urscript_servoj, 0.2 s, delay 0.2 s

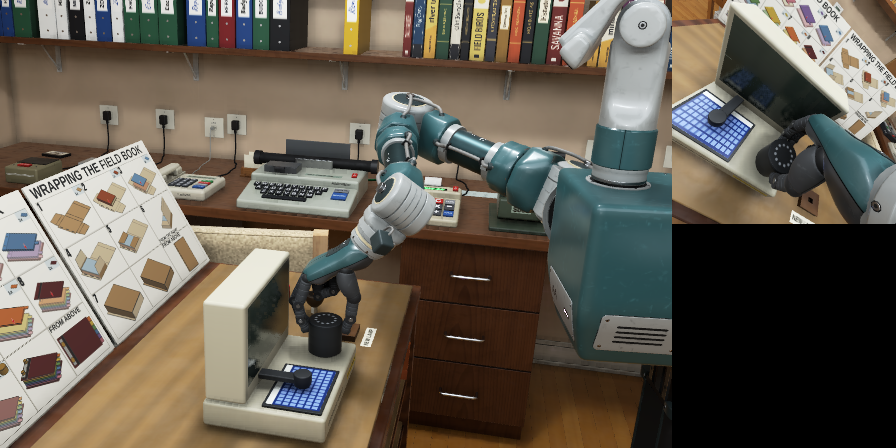R joints 106 39 -105 135 59 -85 104, 436 -44 101, 0 1 -100, 100 -8 0, 44, tips 14 17 124, 24 77 126, 7 75 125, -10 43 56, -22 42 51. Torso joints 647. Camera 354 914 579, 7 -95 -31, -100 -9 3
servoj([1.8547, 0.6789, -1.8271, 2.3507, 1.0333, -1.4888, 1.8152])
rq_move(139)
set_thumb([0.014, 0.017, 0.124])
set_index([0.024, 0.077, 0.126])
set_middle([0.007, 0.075, 0.125])
set_ring([-0.010, 0.043, 0.056])
set_little([-0.022, 0.042, 0.051])
set_torso([0.647])

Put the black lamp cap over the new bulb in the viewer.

servoj([1.9568, 0.3833, -1.9198, 2.1390, 1.4341, -1.7611, 2.5699])
rq_move(179)
set_thumb([0.018, 0.029, 0.123])
set_index([0.023, 0.071, 0.125])
set_middle([0.007, 0.069, 0.123])
set_ring([-0.011, 0.043, 0.056])
set_little([-0.021, 0.042, 0.051])
